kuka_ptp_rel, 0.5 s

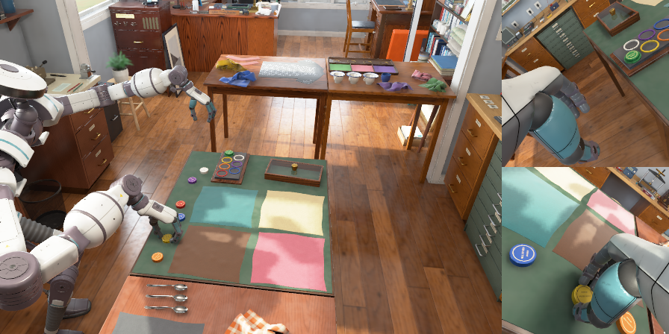R joints 98 70 -73 133 41 -84 83, 625 -295 822, 0 0 -100, 95 -32 0, 31, tips 22 30 153, 30 81 155, 6 80 154. L joints 91 63 -41 90 75 -71 -1, 821 470 924, 0 1 -100, -94 33 0, 54, tips 22 -21 154, 30 -95 155, 6 -96 154. Torso joints 324. Base. Camera 741 -1430 1849, 15 82 -55, 98 -18 0

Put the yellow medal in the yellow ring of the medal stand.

R: PTP_REL {A1 2.84, A2 -0.52, A3 0.37, A4 0.38, A5 2.72, A6 -2.00, A7 -0.47}
R: GRIP(15.7)
R: SET_thumb({thumb_x 0.1, thumb_y 1.6, thumb_z -0.7})
L: PTP_REL {A1 -0.09, A2 0.01, A3 -0.02, A4 -0.03, A5 0.01, A6 0.08, A7 -0.03}
L: GRIP(54.5)
